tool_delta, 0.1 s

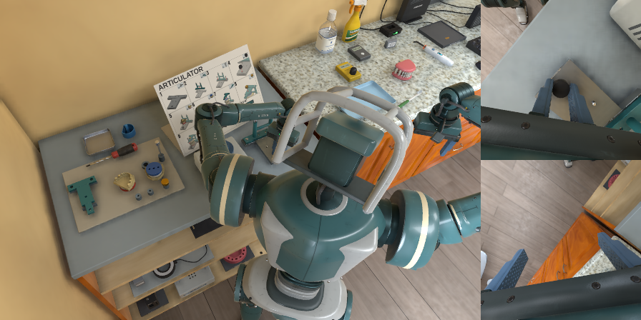R 556 831 673, 0 100 0, -97 0 25, 110. L 154 1087 848, -11 98 -18, -85 0 52, 24. Base. Camera 1119, 0 80 60, 100 -1 0

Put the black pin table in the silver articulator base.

R500500500 L500500500500500500514 B500500500
